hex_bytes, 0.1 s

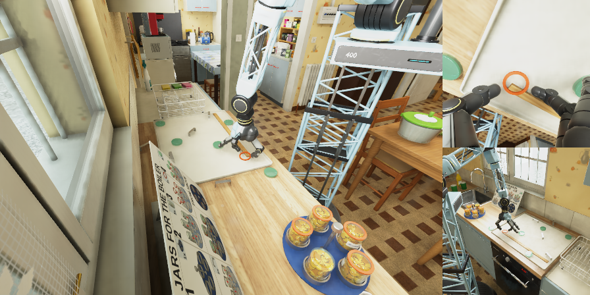R 126 555 758, 11 98 14, -81 1 59, 58, tips 0 -42 165, 30 125 157, 0 40 168, -30 122 160. Camera 589, 1 57 82, 100 -2 0

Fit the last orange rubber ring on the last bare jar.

8067F98448008008009E0800800800800800800800800800800800800
